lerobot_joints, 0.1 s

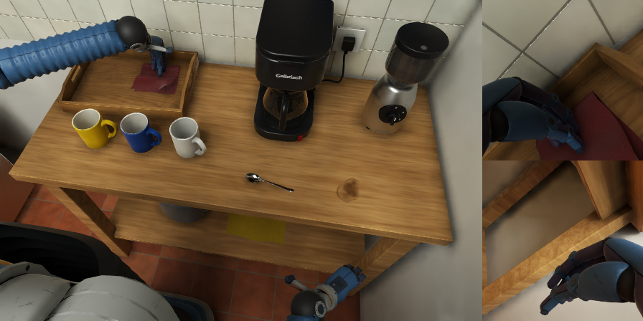R joints -35 12 22 111 -30 -36 55, 320 -635 615, 21 -37 -91, 70 -59 40, 15, tips 15 27 144, 23 56 142, 6 56 142, -11 57 138. L joints 65 25 -77 82 35 -73 65, 855 52 878, -3 0 -100, -100 -9 3, 5, tips 15 -28 144, 23 -48 142, 6 -48 142, -11 -47 137. Torso joints 473. Camera 29 -385 1667, 53 11 -84, 17 -99 -2
{"right_j1.pos": -35.1, "right_j2.pos": 12.0, "right_j3.pos": 21.8, "right_j4.pos": 111.0, "right_j5.pos": -30.4, "right_j6.pos": -36.4, "right_j7.pos": 54.5, "right_grip.pos": 13, "right_thumb_x.pos": 15.1, "right_thumb_y.pos": 26.6, "right_thumb_z.pos": 144.3, "right_index_x.pos": 22.8, "right_index_y.pos": 56.5, "right_index_z.pos": 142.4, "right_middle_x.pos": 6.0, "right_middle_y.pos": 56.2, "right_middle_z.pos": 142.4, "right_ring_x.pos": -10.6, "right_ring_y.pos": 57.0, "right_ring_z.pos": 137.6, "left_j1.pos": 65.1, "left_j2.pos": 24.7, "left_j3.pos": -76.5, "left_j4.pos": 82.4, "left_j5.pos": 35.4, "left_j6.pos": -72.7, "left_j7.pos": 65.1, "left_grip.pos": 4, "left_thumb_x.pos": 14.8, "left_thumb_y.pos": -28.1, "left_thumb_z.pos": 144.2, "left_index_x.pos": 23.1, "left_index_y.pos": -47.7, "left_index_z.pos": 141.9, "left_middle_x.pos": 6.1, "left_middle_y.pos": -48.0, "left_middle_z.pos": 141.7, "left_ring_x.pos": -10.8, "left_ring_y.pos": -47.4, "left_ring_z.pos": 136.9, "t1.pos": 472.6}

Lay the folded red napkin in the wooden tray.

{"right_j1.pos": -35.1, "right_j2.pos": 12.0, "right_j3.pos": 21.8, "right_j4.pos": 111.0, "right_j5.pos": -30.3, "right_j6.pos": -36.4, "right_j7.pos": 54.5, "right_grip.pos": 13, "right_thumb_x.pos": 15.2, "right_thumb_y.pos": 26.5, "right_thumb_z.pos": 144.3, "right_index_x.pos": 22.8, "right_index_y.pos": 56.6, "right_index_z.pos": 142.4, "right_middle_x.pos": 6.0, "right_middle_y.pos": 56.4, "right_middle_z.pos": 142.5, "right_ring_x.pos": -10.6, "right_ring_y.pos": 57.0, "right_ring_z.pos": 137.7, "left_j1.pos": 65.7, "left_j2.pos": 24.9, "left_j3.pos": -76.0, "left_j4.pos": 83.2, "left_j5.pos": 35.8, "left_j6.pos": -73.7, "left_j7.pos": 64.9, "left_grip.pos": 18, "left_thumb_x.pos": 14.8, "left_thumb_y.pos": -22.3, "left_thumb_z.pos": 144.2, "left_index_x.pos": 23.1, "left_index_y.pos": -60.6, "left_index_z.pos": 141.9, "left_middle_x.pos": 6.1, "left_middle_y.pos": -60.7, "left_middle_z.pos": 141.8, "left_ring_x.pos": -10.2, "left_ring_y.pos": -59.0, "left_ring_z.pos": 137.1, "t1.pos": 472.6}
